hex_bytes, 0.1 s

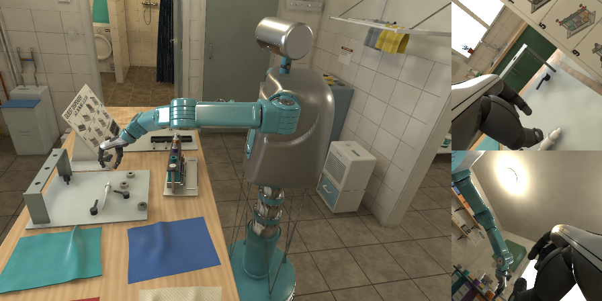R -21 536 1282, -51 37 -77, -21 -93 -31, 22, tips 17 21 106, 17 72 108, 6 44 74. L -410 634 930, -13 98 -16, 97 16 19, 16, tips 15 -25 125, 15 -68 125, 7 -44 74. Base. Camera 740, 4 49 87, 100 -8 0

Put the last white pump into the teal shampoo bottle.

800800800800800800C498008008008008008008008008008087FC89A7FC7F080AD69800800800800800800800800800800800800
